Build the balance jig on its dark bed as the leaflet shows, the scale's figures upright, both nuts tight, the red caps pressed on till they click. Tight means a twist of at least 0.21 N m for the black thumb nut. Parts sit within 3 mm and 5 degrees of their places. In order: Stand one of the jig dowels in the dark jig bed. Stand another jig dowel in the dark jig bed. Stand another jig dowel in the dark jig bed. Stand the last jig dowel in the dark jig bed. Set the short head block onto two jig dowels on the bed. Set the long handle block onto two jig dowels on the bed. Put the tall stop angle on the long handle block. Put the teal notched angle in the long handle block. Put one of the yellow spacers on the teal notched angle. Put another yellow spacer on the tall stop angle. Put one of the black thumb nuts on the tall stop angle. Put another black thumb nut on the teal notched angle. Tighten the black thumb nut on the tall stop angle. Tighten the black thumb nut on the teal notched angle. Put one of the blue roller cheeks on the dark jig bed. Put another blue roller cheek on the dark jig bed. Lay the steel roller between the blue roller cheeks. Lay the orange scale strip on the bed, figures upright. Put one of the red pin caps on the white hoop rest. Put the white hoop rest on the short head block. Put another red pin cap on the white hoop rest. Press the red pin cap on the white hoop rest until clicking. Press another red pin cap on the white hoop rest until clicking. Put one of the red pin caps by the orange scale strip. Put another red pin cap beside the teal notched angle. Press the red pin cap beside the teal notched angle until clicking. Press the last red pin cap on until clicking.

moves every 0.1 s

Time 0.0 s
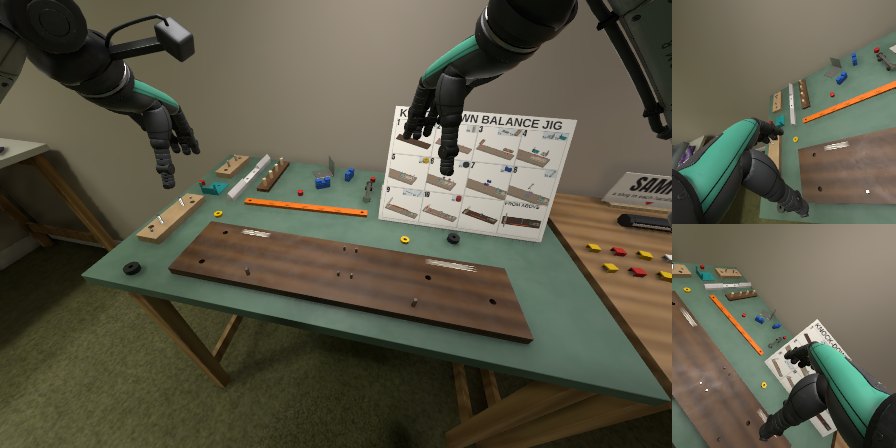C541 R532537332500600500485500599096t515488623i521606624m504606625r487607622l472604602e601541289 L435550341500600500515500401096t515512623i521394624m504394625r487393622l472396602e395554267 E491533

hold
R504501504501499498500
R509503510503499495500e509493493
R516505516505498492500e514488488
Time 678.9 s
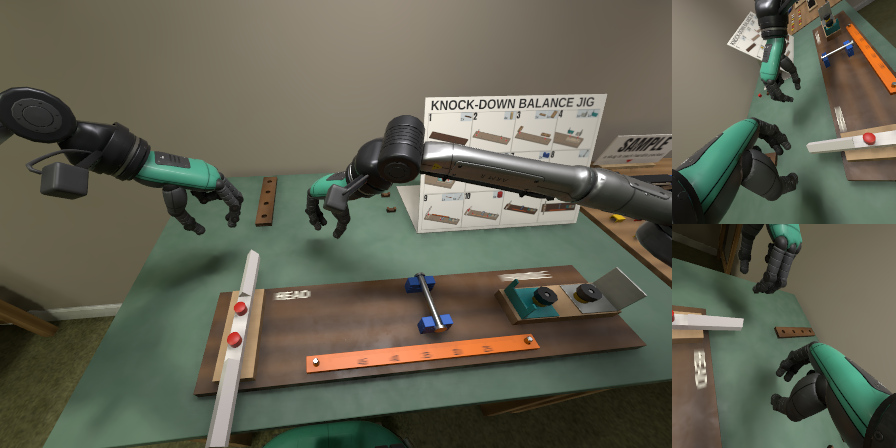C545 R496587331499600500425500566026t515526624i524567626m506567625r490540566l479539560e597544290 L448577321500600500414500450035t515478624i524428625m507428625r490460566l479461559e375534245 E495538

R509501524500517499500
R509501523500517499500
R510501523501517500500t500499500m500501500
R509501524501517500500
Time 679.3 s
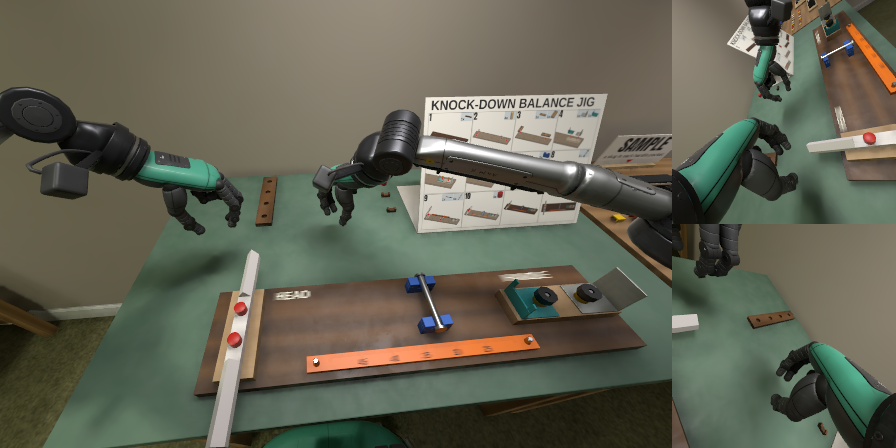C545 R500588341499600500443500582027t515526624i524568626m506568625r490540566l479539560e595544291 L448577321500600500414500450035t515478624i524428625m507428625r490460566l479461559e375534245 E495538

R509502524500517499500i500501500
R509502524500518499500
R509502524501518499500
R510502524501517500500
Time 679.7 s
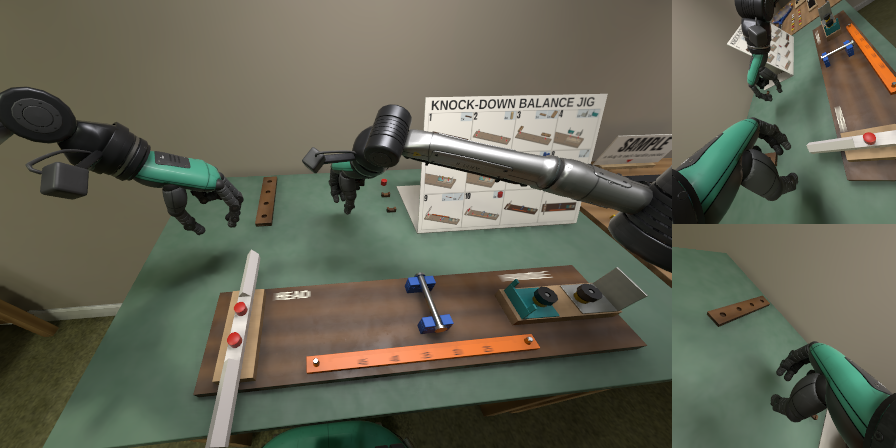C545 R504589351500600500467500594028t515525624i524569626m506568625r490540566l479539560e591544293 L448577321500600500414500450035t515478624i524428625m507428625r490460566l479461559e375534245 E495538

R510502524500517500500
R512502524500517499500
R513503524500517499500
R515504526501517500500
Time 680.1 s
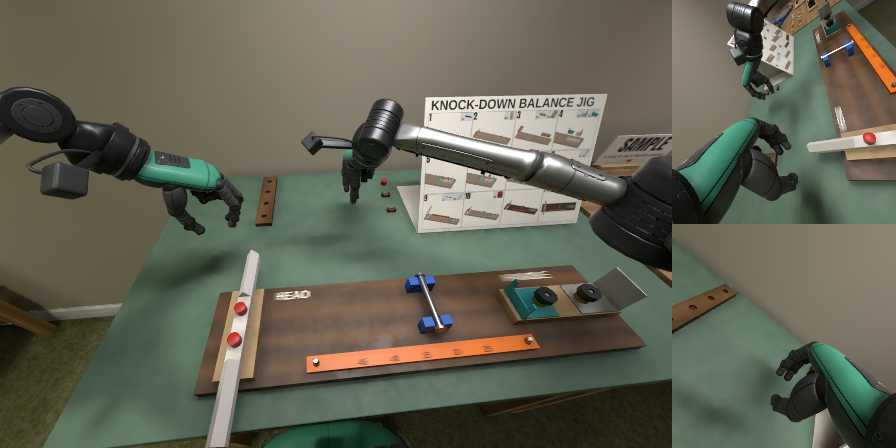C545 R509590360501600499488501599028t515525624i524569626m506568625r490540566l479539560e587544295 L448577321500600500414500450035t515478624i524428625m507428625r490460566l479461559e375534245 E495538

R516505526501517500500t500499500m500501500
R517505526500518499500
R517505526500518500500
R517505526501517500500
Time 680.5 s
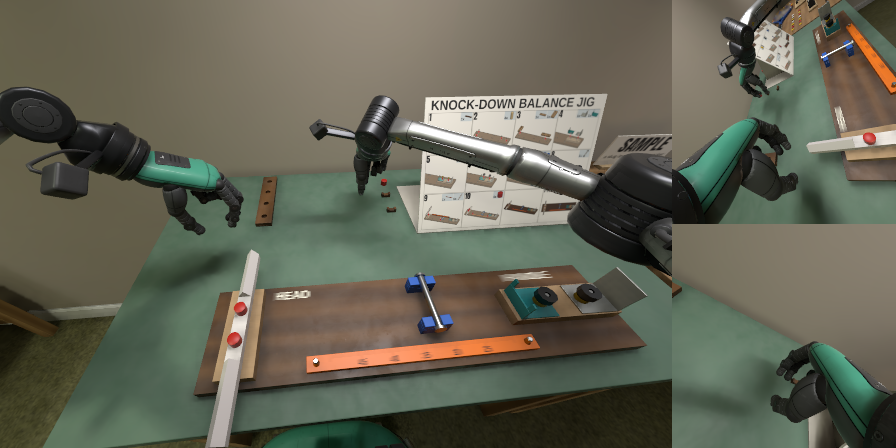C545 R516593373500600499517501599029t515525624i524569626m506569625r490540566l479539560e582545298 L448577321500600500414500450035t515478624i524428625m507428625r490460566l479461559e375534245 E495538

R517505525501517500500
R517505525501517499500
R517504526501517499500i500501500
R517504526500517500500
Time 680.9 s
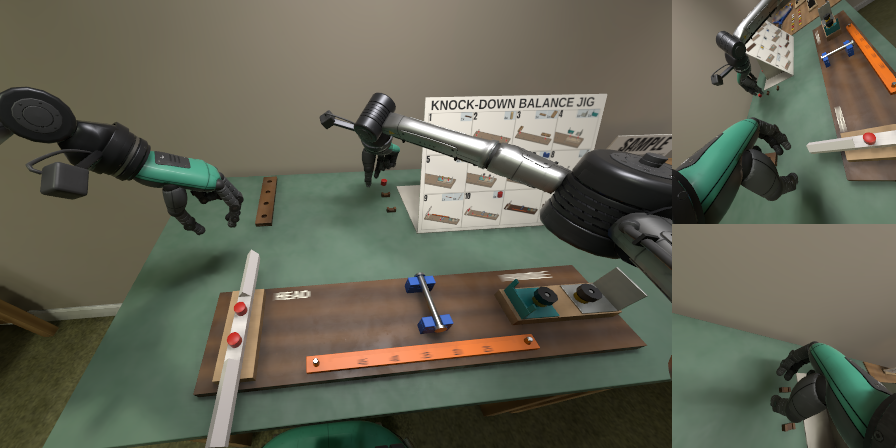C545 R523595384500600499541500591029t515525624i524569626m506569625r490540566l479539560e575545300 L448577321500600500414500450035t515478624i524428625m507428625r490460566l479461559e375534245 E495538

R518505526500516500500
R521506526501511500500
R522507525501506500500
R521508522501503500500
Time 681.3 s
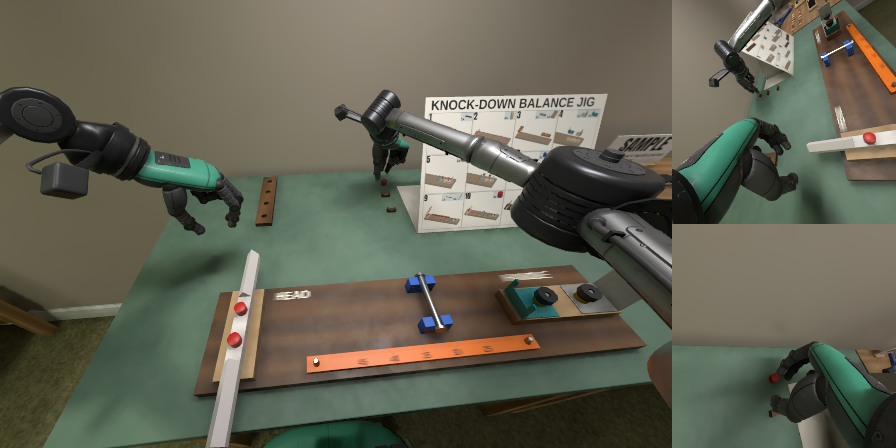C545 R532598395500600499554501584030t515525624i524570626m506569625r490540566l479539560e567545302 L448577321500600500414500450035t515478624i524428625m507428625r490460566l479461559e375534245 E495538

R517508517
R510510510
R503511504
R500508501
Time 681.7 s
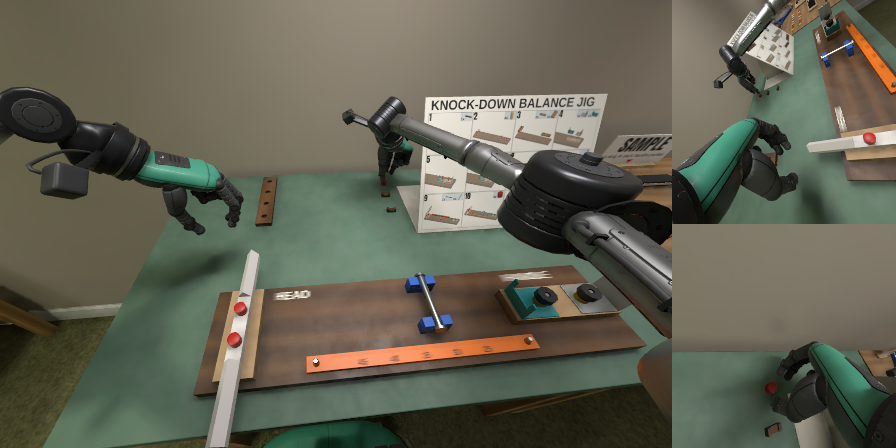C545 R536602399500600499554500584030t515525624i524570626m506569625r490540566l479539560e563547302 L448577321500600500414500450035t515478624i524428625m507428625r490460566l479461559e375534245 E495538

hold
hold
hold
R500501500
R499503500t500501500i500499500m500499500
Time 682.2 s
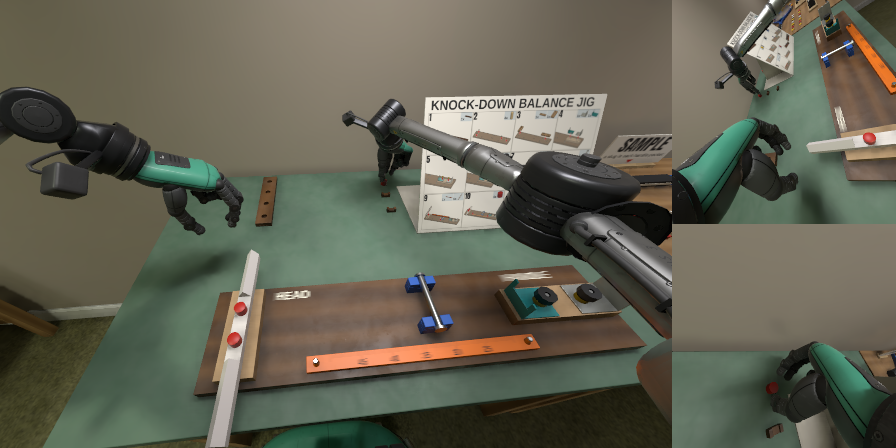C545 R536603399500600500554500584030t515525624i524570626m506569625r490540566l479539560e563547302 L448577321500600500414500450035t515478624i524428625m507428625r490460566l479461559e375534245 E495538

R499505500
R499506500i500498500
R500507500
R500507499
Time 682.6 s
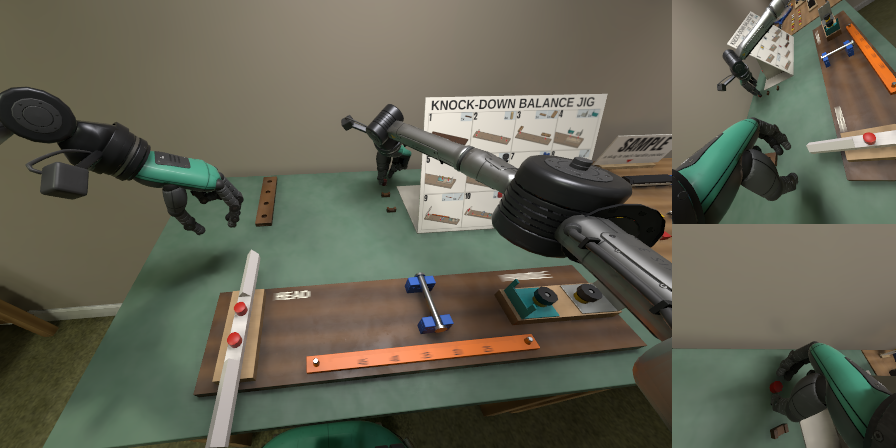C545 R535606399500600500554500584028t515525624i524568626m506568625r490540566l479539560e562548302 L448577321500600500414500450035t515478624i524428625m507428625r490460566l479461559e375534245 E495538

R500507499t500501500m500499500
R500506500
R500505500
R500503500
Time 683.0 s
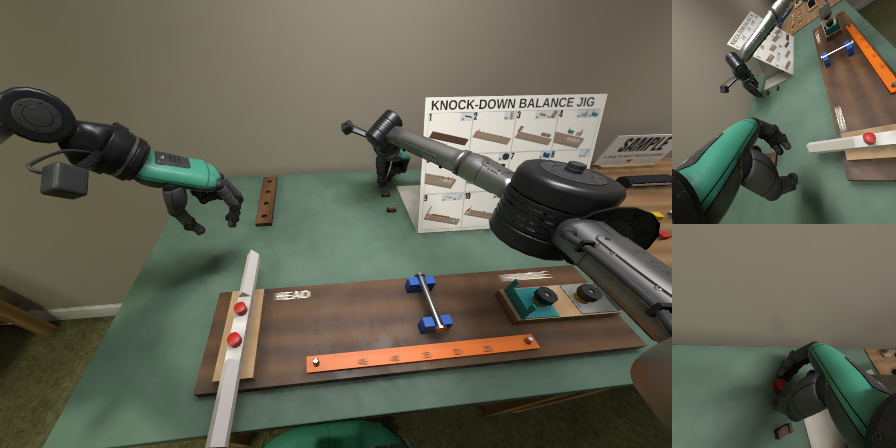C545 R535608399500600500554500584026t515526624i524567626m506568625r490540566l479539560e561549302 L448577321500600500414500450035t515478624i524428625m507428625r490460566l479461559e375534245 E495538

hold
hold
Rt500502500i500496500m500497500
Rt500505500i500494500m500495500
Ri500493500m500495500
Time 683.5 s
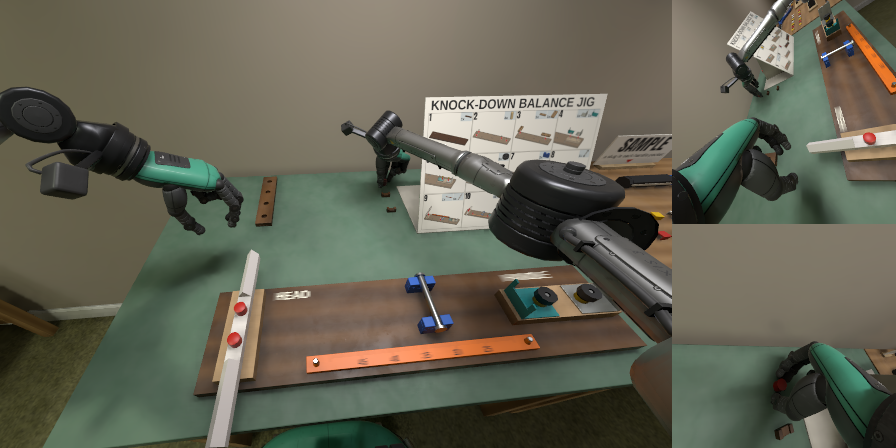C545 R535608399500600500554500584022t515528624i524564626m506565625r490540566l479539560e561549302 L448577321500600500414500450035t515478624i524428625m507428625r490460566l479461559e375534245 E495538

Rt500504500i500494500m500495500
Rt500504500m500495500
Rt500504500
Rt500504499i500496499m500498499
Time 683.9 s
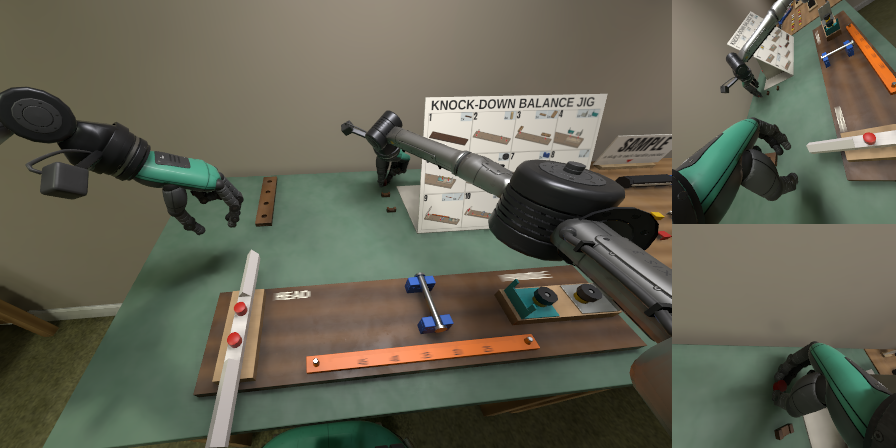C545 R535608399500600500554500584012t515532625i524559626m506560626r490540566l479539560e561549302 L448577321500600500414500450035t515478624i524428625m507428625r490460566l479461559e375534245 E495538

Rt501511496i499493497m500495497r500500498l500500498
Rt501513495i499492497m500494496r500500497l501500497
Rt501508497i499496498m500496498
Rt500509498i499495499m500496499r500500497l501500497
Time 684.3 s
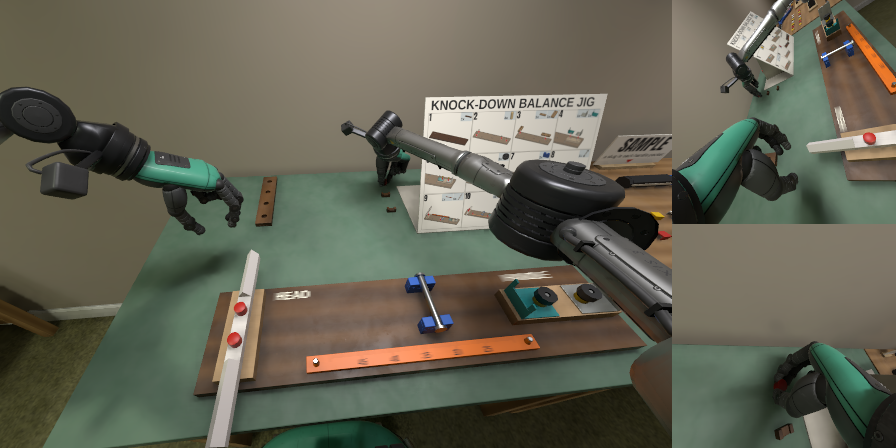C545 R535608399500600500554500584009t515534624i524557625m506559624r490540563l479539557e561549302 L448577321500600500414500450035t515478624i524428625m507428625r490460566l479461559e375534245 E495538

Rt501511497i499494498m500495498r500500497
Rt501512497m500494498l500500498
Rt501511497r500500497l500500498
Rt501509497i498495498m499495498l500500498
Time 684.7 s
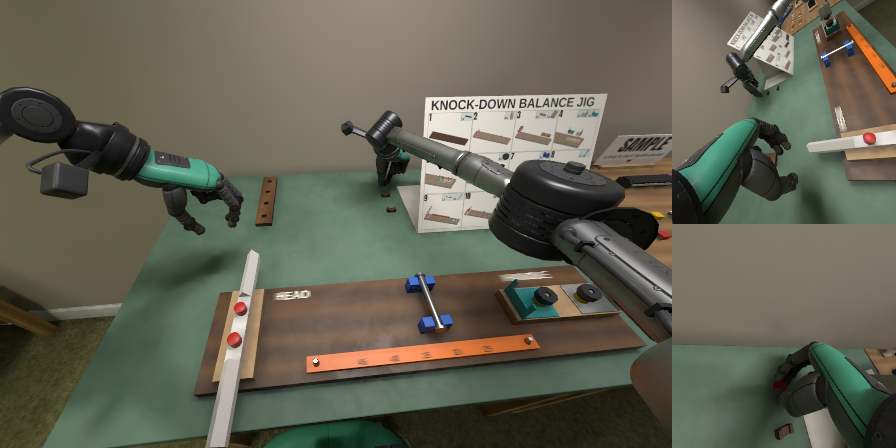C545 R535608399500600500554500584009t515534624i524556625m507559625r491540560l479539555e561549302 L448577321500600500414500450035t515478624i524428625m507428625r490460566l479461559e375534245 E495538

R500499500t501508498i499496499m499496499r500501497l500501498
R500493500t501507498i499497499l500501498
R499487499m500497499
R496482495t500506498r499501499l500501499
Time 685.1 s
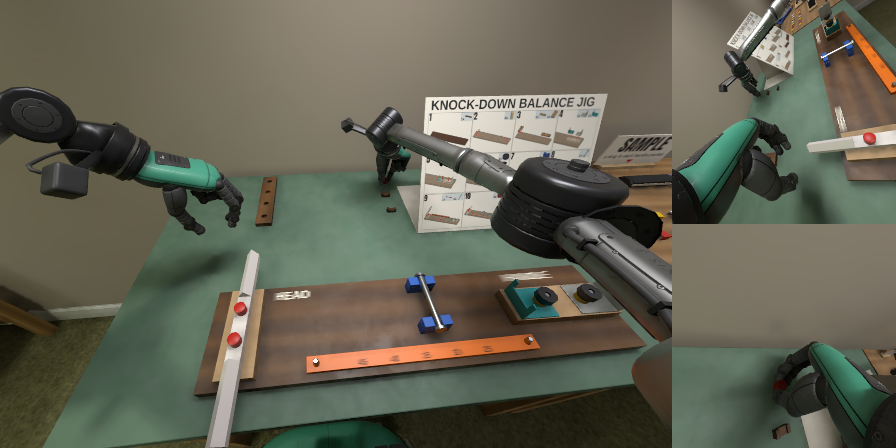C545 R535606399500600500554500584009t515534624i524557625m506559625r491541557l479540552e562548302 L448577321500600500414500450035t515478624i524428625m507428625r490460566l479461559e375534245 E495538

R492481491r499502499
R488483486t500505498r499502500
R484486483i499497499
R482488481t501507498i499496499
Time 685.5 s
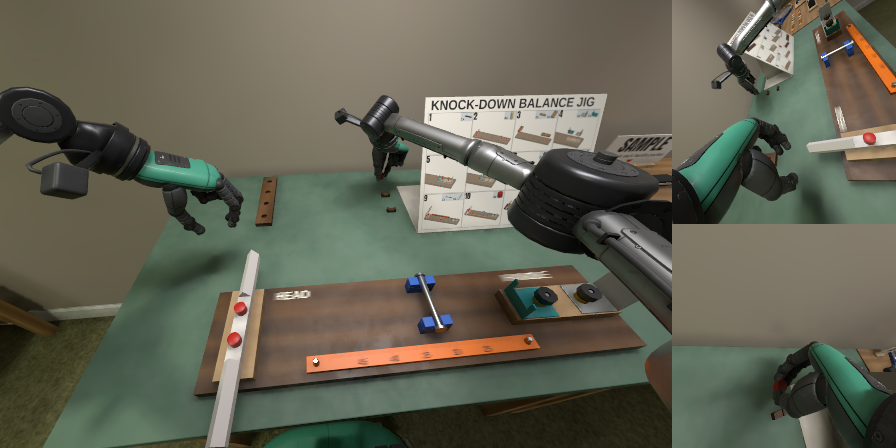C545 R530599394500600500554500584010t515533624i524557625m506559625r490543557l479541552e566546302 L448577321500600500414500450035t515478624i524428625m507428625r490460566l479461559e375534245 E495538

R482489480499498500500t501511498i499495499m500495498
R483491479499495500500t501513496i499494498m500494497r500500499l500501500
R484493478500492500500t501513496i499493498l500501499
R484494477500491500500t501511497i499494498m500495498
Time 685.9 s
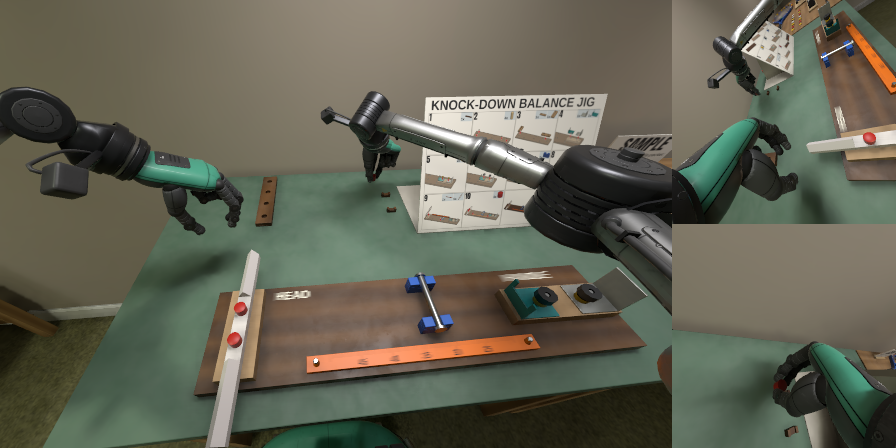C545 R523595385500600501548499588008t515534624i524557625m506559625r490543557l478542551e571545301 L448577321500600500414500450035t515478624i524428625m507428625r490460566l479461559e375534245 E495538

R484494477499491500500t500509497i499495498m500496498
R485494479499492500500t500507498
R487495482499493500500t500506498i499497499m500497499
R490496486499494500500t501505499i499498499
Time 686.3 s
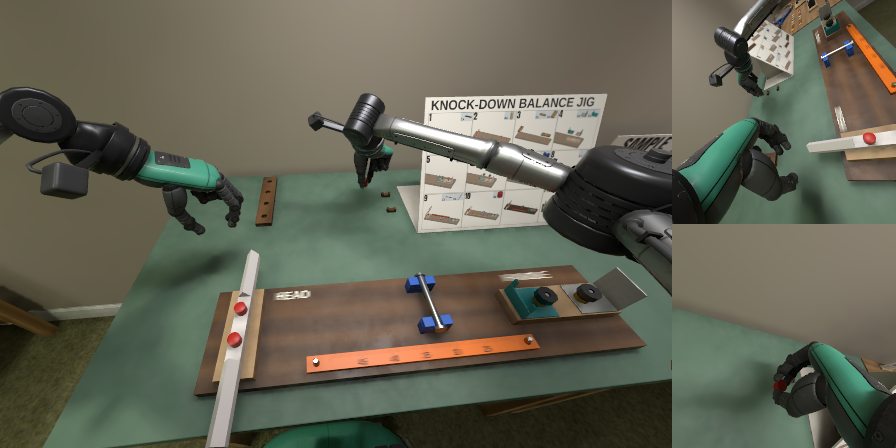C545 R517593377501600500539499592009t515534624i524556625m506559625r490543556l478542551e576544300 L448577321500600500414500450035t515478624i524428625m507428625r490460566l479461559e375534245 E495538

R493497490500496500500t501505499m500498500r500500501l500499501
R496498494500498500500m500498499l501499502
Rr500500502
hold
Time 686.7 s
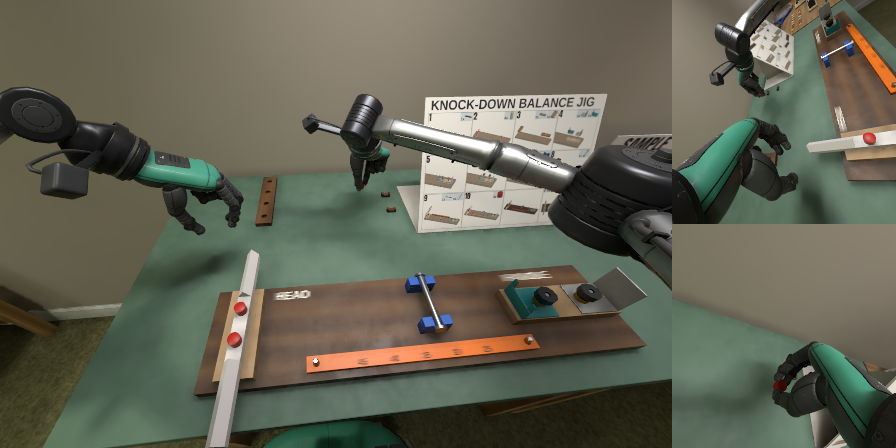C545 R515592373501600500534500594010t515533624i524557625m507559625r490542557l478541552e577544300 L448577321500600500414500450035t515478624i524428625m507428625r490460566l479461559e375534245 E495538

hold
hold
Rm500497499
hold
R499500500
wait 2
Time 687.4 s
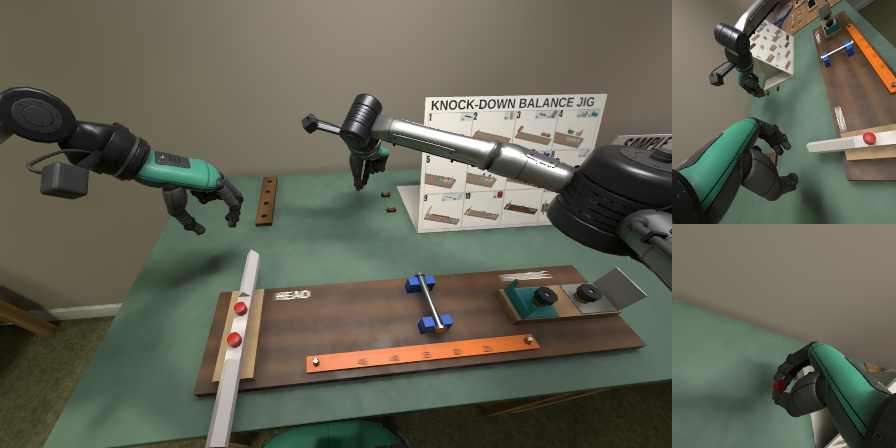C545 R515592373501600500534500594010t515533624i524557625m507559625r490543558l479541553e576544300 L448577321500600500414500450035t515478624i524428625m507428625r490460566l479461559e375534245 E495538

hold
R501495492500496500500
R502491484500493500500
R503486476500490500500
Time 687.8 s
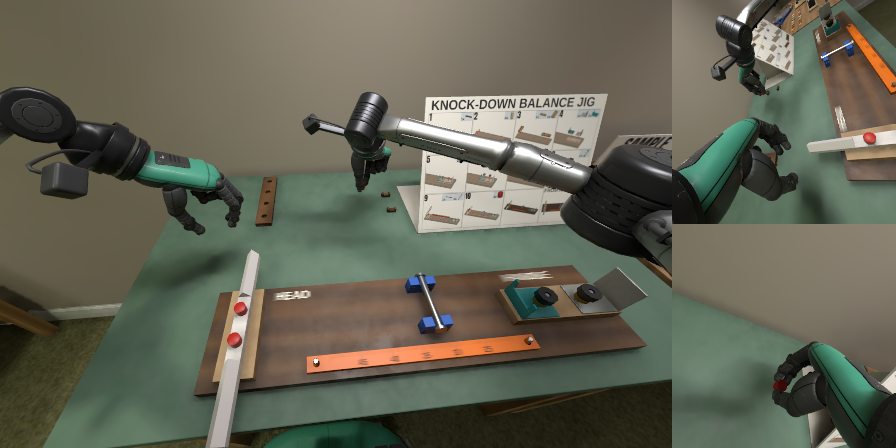C545 R515590370501600500529500596010t515533624i524557625m507559625r490543558l479541553e580543299 L448577321500600500414500450035t515478624i524428625m507428625r490460566l479461559e375534245 E495538

R504484471500488500500
R504482467500487501500
R504482465499486501500t500507498
R506483464499486500500i499497499m499496498r500500499l500500499
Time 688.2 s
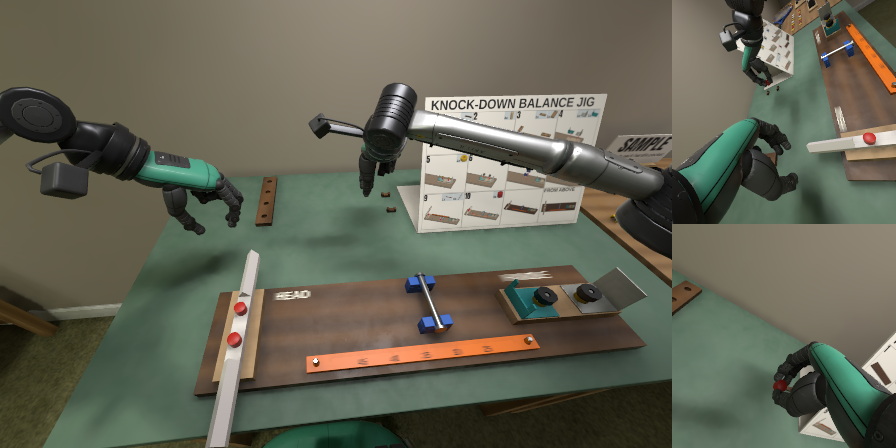C545 R517582355500600501508499600010t515533624i524557625m507559625r490543558l479541553e591541294 L448577321500600500414500450035t515478624i524428625m507428625r490460566l479461559e375534245 E495538

R509484464499486500500t501508497i499496499r500500498l500501499
R512487465499487500500
R514489466499488500500t501509498l500501499
R516491465499488500500t501511497i499494498m500495498
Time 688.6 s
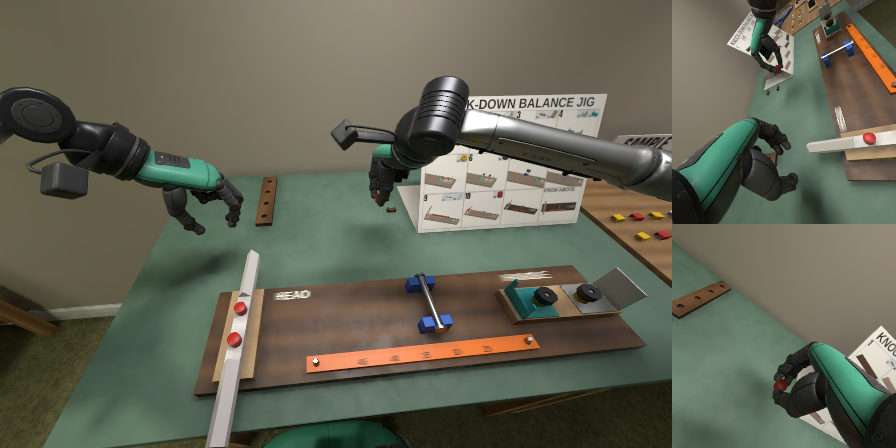C545 R522577340500600501490499599009t516534624i524557625m506559625r490543557l478542551e603539285 L448577321500600500414500450035t515478624i524428625m507428625r490460566l479461559e375534245 E495538

R517492466499489500500t501512497i498493498m500494498r500501499
R516494469499490500500
R513494473499491500500t500510497i499495498m500495498
R510495479499493500500t500508497m500496498
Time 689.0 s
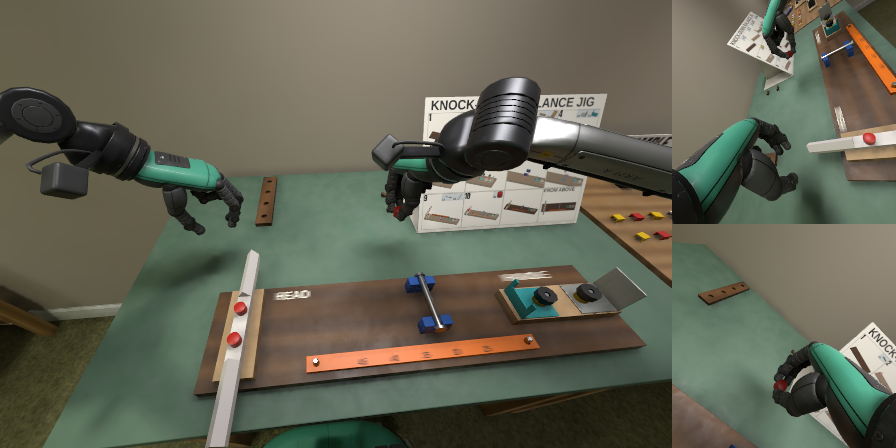C545 R528575329500600501477499597008t516534624i524557626m506559625r490543556l478542551e613538274 L448577321500600500414500450035t515478624i524428625m507428625r490460566l479461559e375534245 E495538

R507497484499495500500t500507498i499496499m500497499
R504498491t500505498i499497499m500498499
Rt500504499i499498499r500499501l500499501
Rr500499502
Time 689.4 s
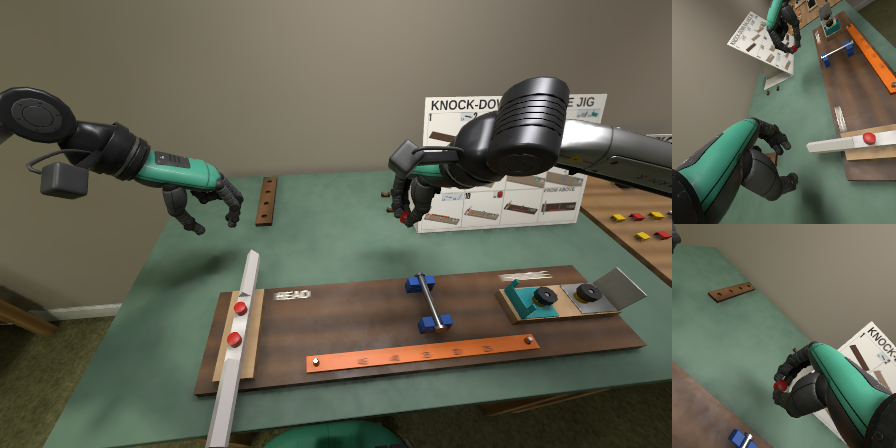C545 R530574325500600500473500596010t515533624i524557625m506559625r490543557l478541551e616537270 L448577321500600500414500450035t515478624i524428625m507428625r490460566l479461559e375534245 E495538

Rt500505499l501499502
R500500500t500507498i499496499m500497499l501500501
Rt500508498r500500499l501500500 B499499493
Rl500501499 B498497482
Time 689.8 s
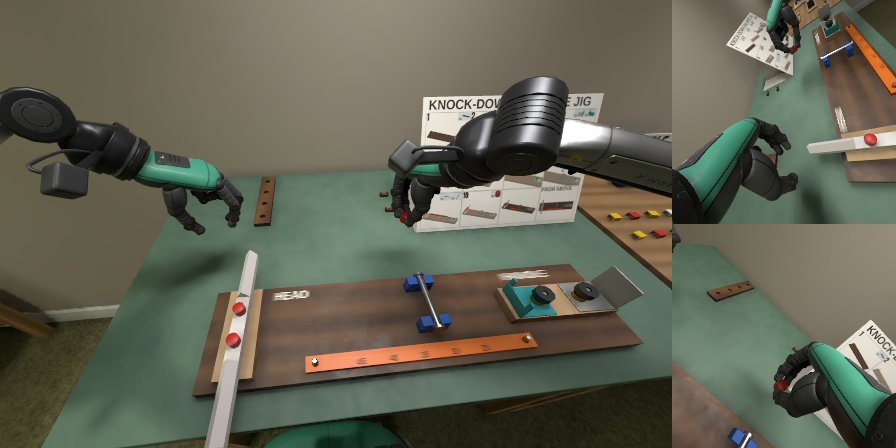C545 R530574325500600500473500596009t515534624i524557625m506559625r490542558l479541552e616537271 L448577321500600500414500450035t515478624i524428625m507428625r490460566l479461559e375534244 E495538

B497495469
Rt500506498 B496494457
B495492446
Ri500497499 B494491437
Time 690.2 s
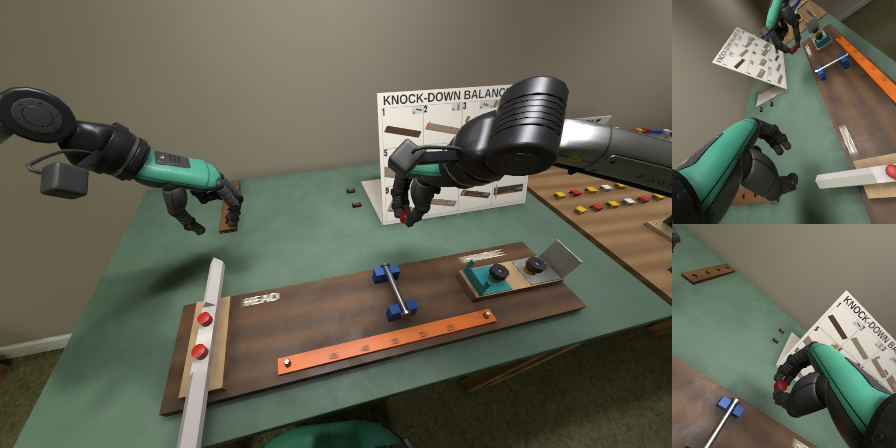C545 R530574325500600500473500596009t515534624i524557625m506559625r490542557l478542552e614537273 L448577321500600500414500450035t515478624i524428625m507428625r490460566l479461559e374534242 E495538

Rl500499500 B492490429
B492490424
Ri499497499 B492489422
B492489422
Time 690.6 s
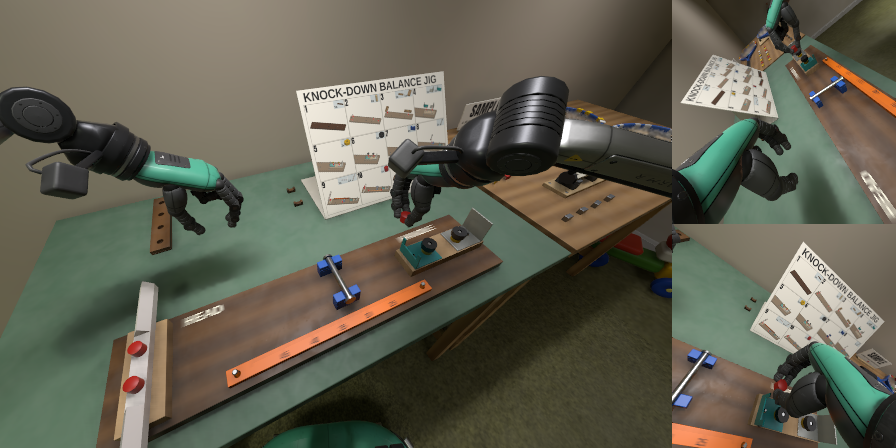C545 R530574325500600500473500596009t515534624i524557625m506559625r490542557l478541552e616537270 L448577321500600500414500450035t515478624i524428625m507428625r490460566l479461559e375534245 E495538

B492489424
Rt501506498 B492490428
B493490435
B494492444
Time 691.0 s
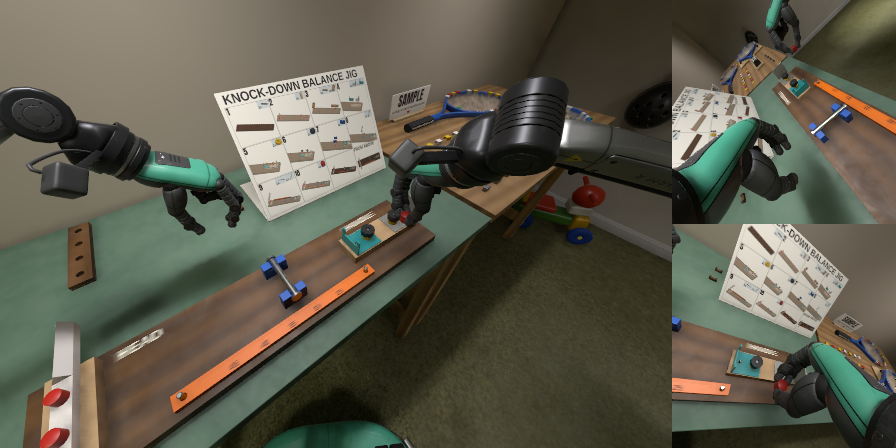C545 R530574325500600500473500596009t515534623i524557625m506559625r490542557l478541552e614537273 L448577321500600500414500450035t515478624i524428625m507428625r490460566l479461559e374534243 E495538

Rt501507498i499496499m500496498l501501500 B496493455
Rt501508498 B497495467
Rr500501499l500501499 B498497480
B499499490
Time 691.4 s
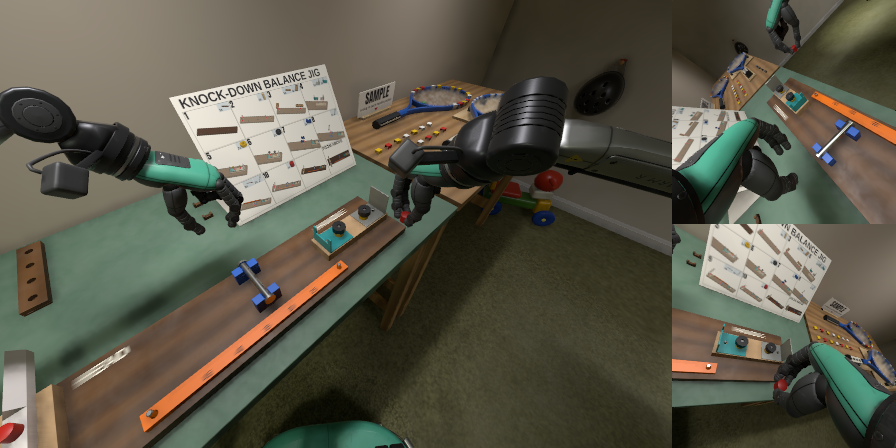C545 R530574325500600500473500596009t515534624i524557626m506559625r490543557l478542551e615537270 L448577321500600500414500450035t515478624i524428625m507428625r490460566l479461559e375534244 E495538

B501500490
Rt500507498 B504501480
B506502467
B509502455
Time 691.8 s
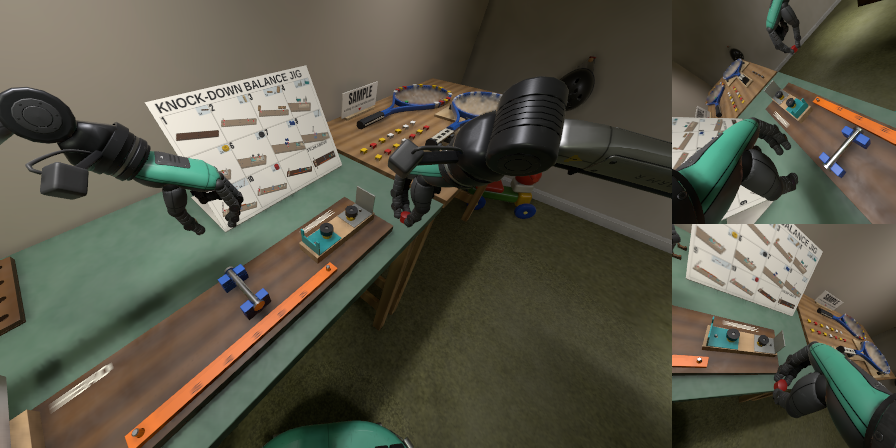C545 R530574325500600500473500596009t515534624i524557626m506559625r490543556l478542551e615537272 L448577321500600500414500450035t515478624i524428625m507428625r490460566l479461559e375534242 E495538

Rm500497499 B510502444
B512502435
Rt500506499 B513502428
B514502424
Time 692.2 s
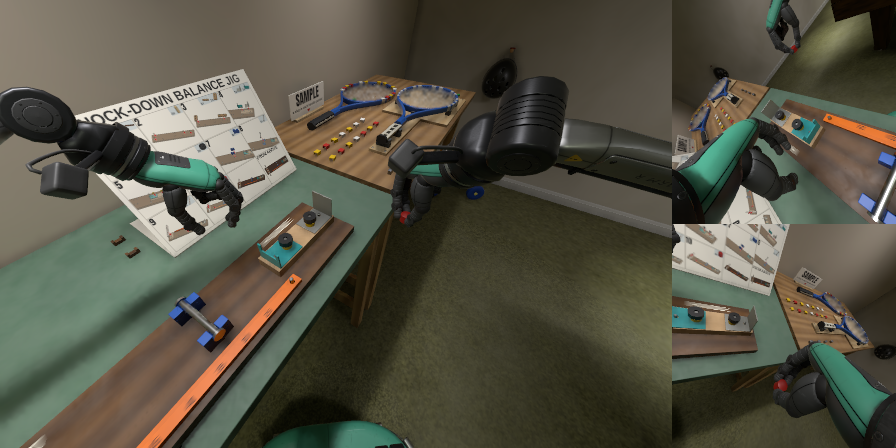C545 R530574325500600500473500596009t515534624i524557626m506559625r490543556l478542551e615537273 L448577321500600500414500450035t515478624i524428625m507428625r490460566l479461559e375534241 E495538

Rl501500501 B514503422
Rt500506499i499497499r499500501 B514503423
Rt500505499m500498499l501499501 B513502426
Rt500504499i499498499r500499502l500499501 B512502432
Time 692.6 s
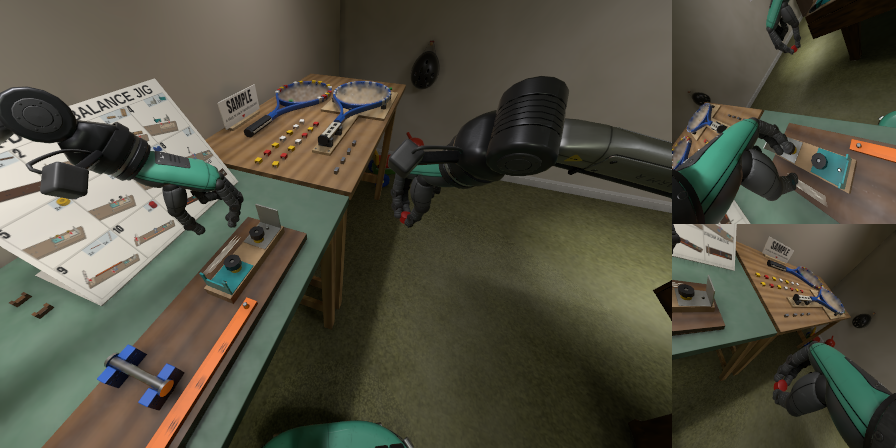C545 R530574325500600500473500596009t515533624i524557626m506559625r490543557l478542552e616537270 L448577321500600500414500450035t515478624i524428625m507428625r490460566l479461559e376534245 E495538

Rt500503498i500498499m500499499r500499502l500499502 B511502439
Rt500503499r500499502 B509502449
Rr500499502l501499502 B507502461
Rt501506498i499497499m500497499 B504501475
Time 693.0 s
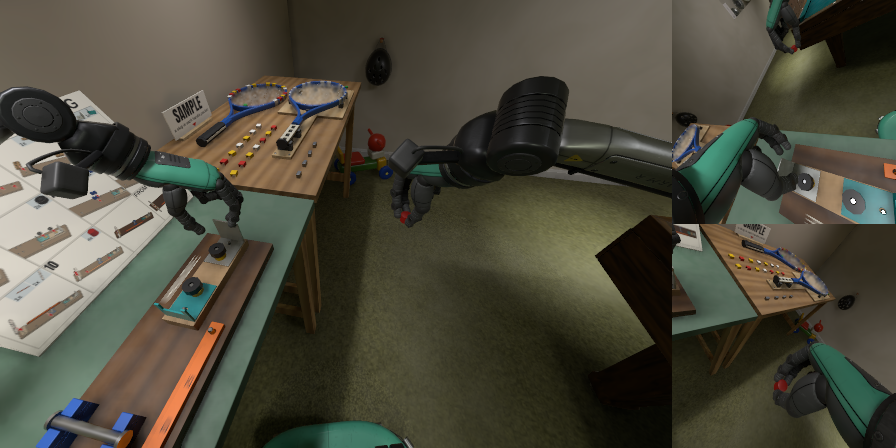C545 R530574325500600500473500596010t515533624i524557625m506559625r490542560l479540554e615537271 L448577321500600500414500450035t515478624i524428625m507428625r490460566l479461559e375534243 E495538

Rt501509498i499496499m500496499r500500499l500500499 B502500488
Rr500501498l500501498
Rr500501497
Rt501507498l500501498
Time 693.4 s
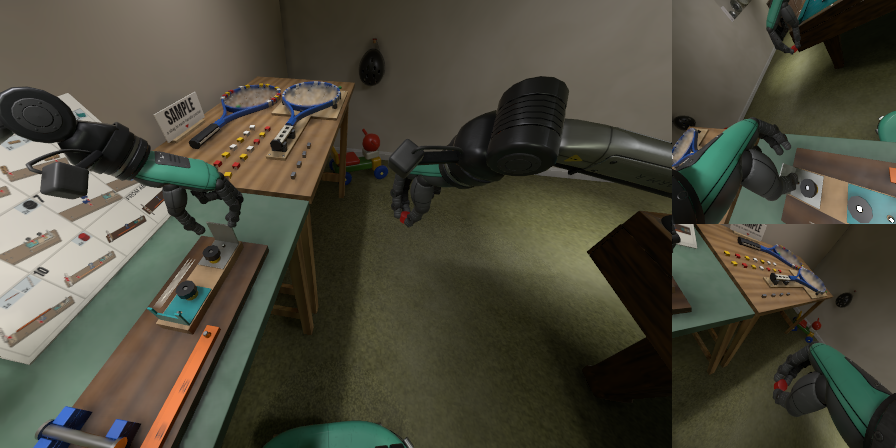C545 R530574325500600500473500596009t515534624i524557626m506559625r490542558l478541552e616537270 L448577321500600500414500450035t515478624i524428625m507428625r490460566l479461559e375534245 E495538

Rt501505499m500497499
Rt501504499i499497499m500498499
Rr500500501l501500501
Rt500503499i499498499r500500502l501499502
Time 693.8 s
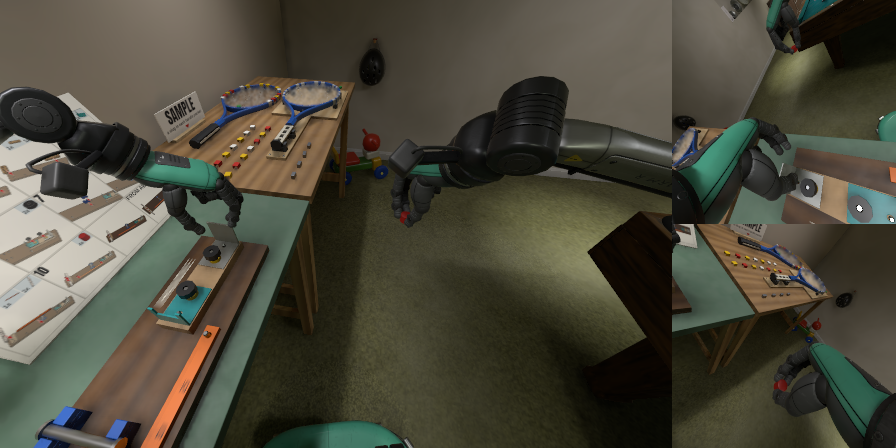C545 R530574325500600500473500596009t515533624i524557626m506559625r490542557l478541552e616537270 L448577321500600500414500450035t515478624i524428625m507428625r490460566l479461559e375534245 E495538

Rr500499502
Rr500499502l500499502
Rt500505499
E505500
E522500
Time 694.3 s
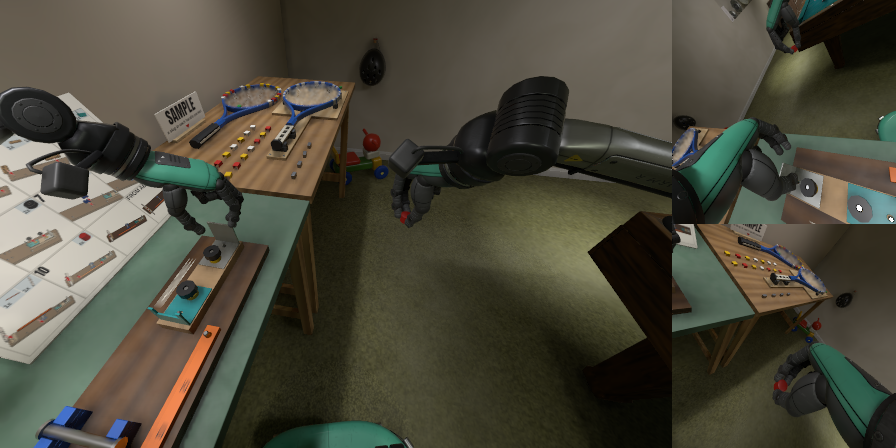C545 R530574325500600500474500596010t515533624i523557625m506559625r490541560l478540554e616537270 L448577321500600500413500450035t515478624i524428625m507428625r490460566l479461559e375534245 E495538

E550499
E584498
E615497
E638496
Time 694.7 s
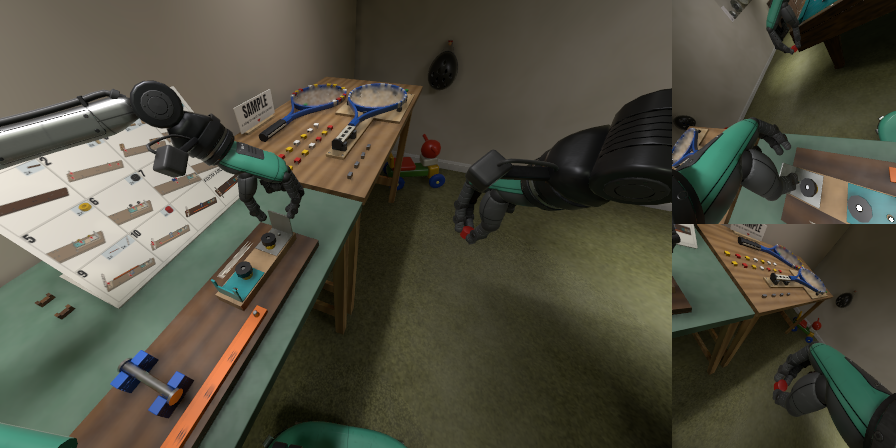C545 R556574312500600500502500600010t515533624i523557625m506559625r490541560l478540554e623538235 L477577332500600500403500477035t515478624i524428625m507428625r490460566l479461559e385534279 E512538

E650496
E651496
E640496
E619496
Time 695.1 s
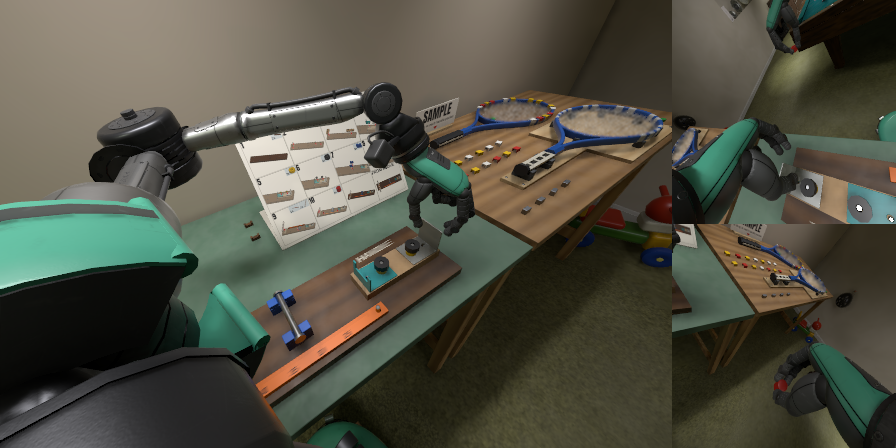C541 R595575262500600500560500580010t515533624i523557625m506559625r490541560l478540554e604539160 L542578325500600500408500538035t515478624i524428625m507428625r490460566l479461559e437535336 E548537

E589497
E554498
hold
hold
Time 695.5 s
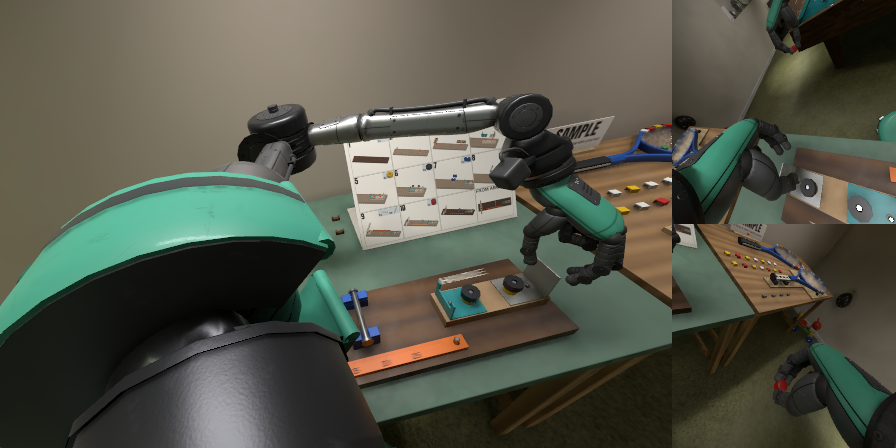C538 R601576231500600500582500558010t515533624i523557625m506559625r490541560l478540554e578540132 L570579308500600500423500564035t515478624i524428625m507428625r490460566l479461559e473536350 E565536

hold
hold
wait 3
Lt500504501i499495501m499504498
Lt500514502i497484502m499516487
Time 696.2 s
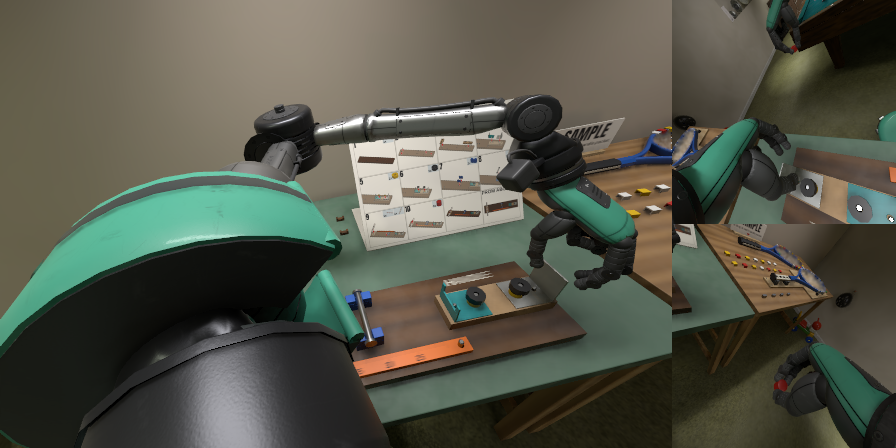C538 R601576230500600500582500557010t515533624i523557625m506559625r490541560l478540554e577540131 L570579307500600500424500565037t514480625i524426626m506431624r490460566l479461559e474536350 E566536

Lt500525501i495477501m499526469
Lt501529498i495473498m500523460
Lt501522497i494481497m501512467
hold
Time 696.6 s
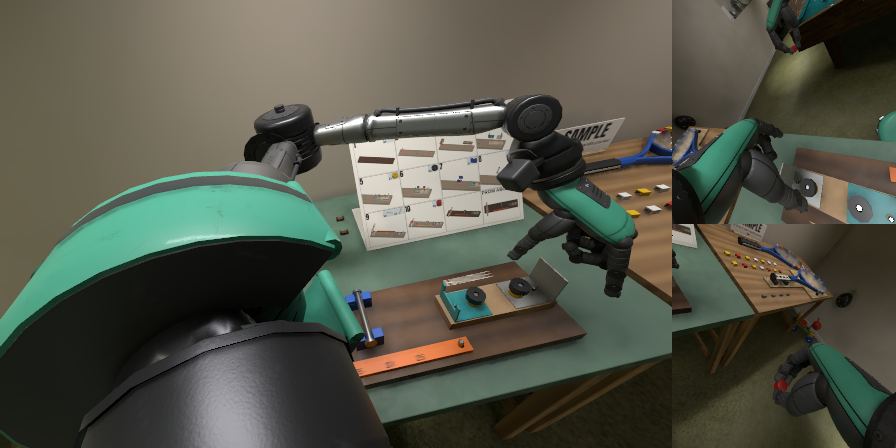C538 R601576230500600500582500557010t515533624i523557625m506559625r490541560l478540554e577540131 L571579307500600500424500565069t515510624i517396624m506457581r490460566l479461559e474536350 E566536

Lt500504499m501502493
Lm500500495
L499500500t500498501i499500500
L494500503
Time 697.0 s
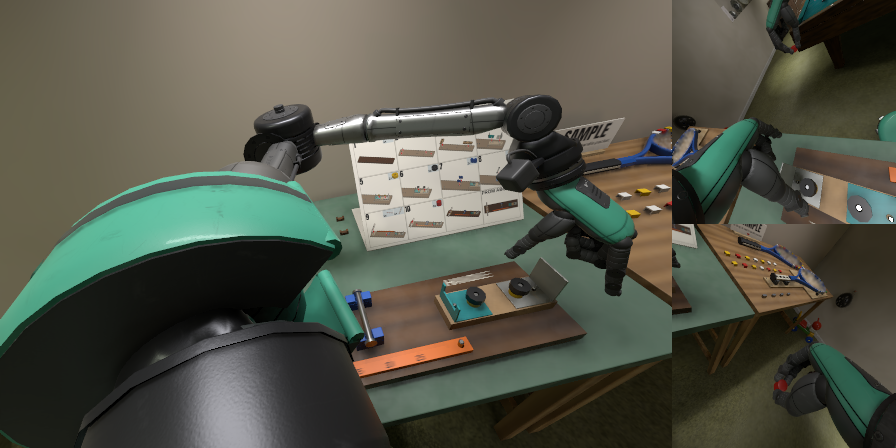C538 R601576230500600500582500557010t515533624i523557625m506559625r490541560l478540554e577540131 L570579307500600500424500565069t515511623i515397625m506457575r490460566l479461559e474536350 E566536

L488500507501499499500i500502501
L481500512502499498500t500497501i500503501
L476500514502499498500t500492502i500508502m500500498r500500499l500500499
L473501515501498498500t500495500i500504500m500499500r499500500l501500500
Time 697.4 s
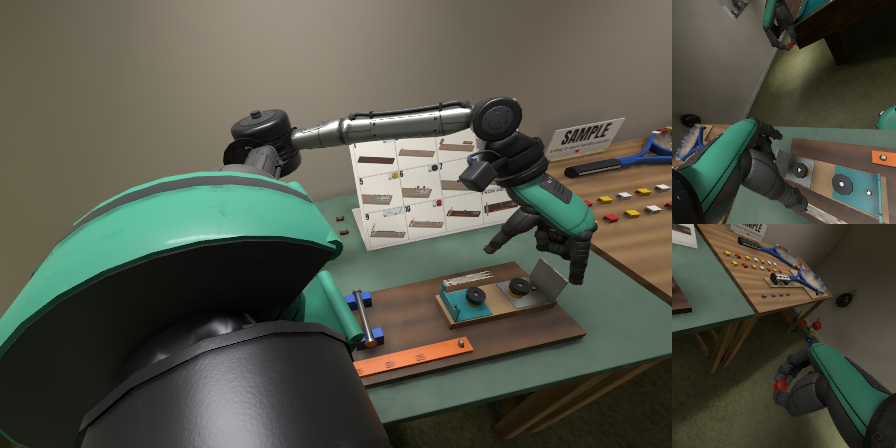C538 R601576230500600500582500557010t515533624i523557625m506559625r490541560l478540554e577540131 L562579312503600502423501564061t515506625i515402626m506457574r490460565l479461559e465537349 E566536

L473501515502498498500t500495501i500504501m500500499
L473501516502499498500t500501499i500498499m500500501r500500501l500500501
L473500516502499498500t500497500i500503500
L472500516502498498500i500502499
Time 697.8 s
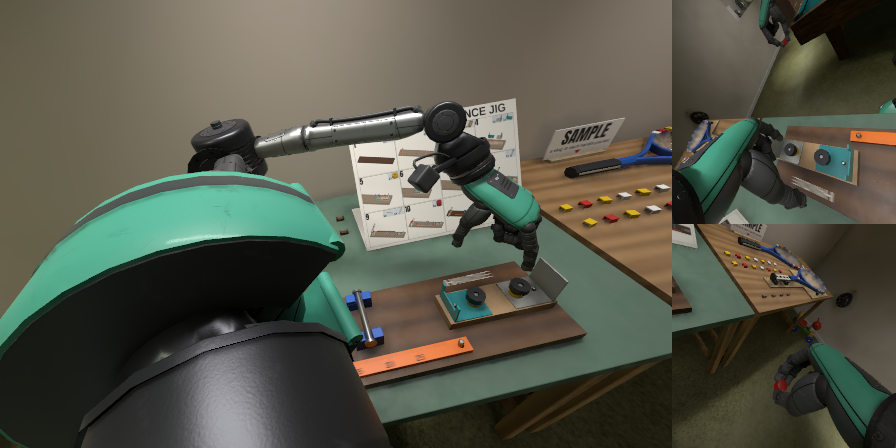C538 R601576230500600500582500557010t515533624i523557625m506559625r490541560l478540554e577540131 L552580318506600505422502562058t515504625i515404626m506457574r490460566l479461560e450538346 E566536

L472500516502498498500t500494500i500505500
L473500516502499498500t500497500
L473500517502499498500t500495500i500507500
L473501517502498499500t500491500i500509500e470505482
